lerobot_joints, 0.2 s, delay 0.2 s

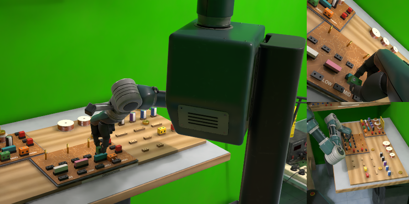R joints 12 44 -42 135 4 -104 82, 395 -175 82, 0 0 -100, 85 -53 0, 3, tips 15 34 124, 16 59 126, 7 45 63, -10 43 56, -22 42 51. Torso joints 786. Base. Camera -150 931 705, 31 -88 -36, -94 -35 4
{"j1.pos": 12.4, "j2.pos": 44.1, "j3.pos": -42.0, "j4.pos": 134.6, "j5.pos": 3.9, "j6.pos": -104.3, "j7.pos": 81.6, "grip.pos": 3, "thumb_x.pos": 15.3, "thumb_y.pos": 33.6, "thumb_z.pos": 124.3, "index_x.pos": 16.0, "index_y.pos": 58.9, "index_z.pos": 125.5, "middle_x.pos": 6.6, "middle_y.pos": 44.9, "middle_z.pos": 62.9, "ring_x.pos": -10.4, "ring_y.pos": 42.8, "ring_z.pos": 55.9, "little_x.pos": -22.0, "little_y.pos": 42.1, "little_z.pos": 51.1, "t1.pos": 785.5, "forward.pos": 0.0, "left.pos": 0.0, "turn_left.pos": 0.0}

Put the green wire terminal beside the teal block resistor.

{"j1.pos": 11.1, "j2.pos": 41.0, "j3.pos": -45.6, "j4.pos": 132.2, "j5.pos": -0.9, "j6.pos": -103.4, "j7.pos": 82.9, "grip.pos": 0, "thumb_x.pos": 17.1, "thumb_y.pos": 50.6, "thumb_z.pos": 118.2, "index_x.pos": 18.9, "index_y.pos": 41.0, "index_z.pos": 118.6, "middle_x.pos": 6.6, "middle_y.pos": 44.9, "middle_z.pos": 62.8, "ring_x.pos": -10.6, "ring_y.pos": 43.1, "ring_z.pos": 55.6, "little_x.pos": -21.7, "little_y.pos": 42.1, "little_z.pos": 51.2, "t1.pos": 785.6, "forward.pos": 0.0, "left.pos": 0.0, "turn_left.pos": 0.0}
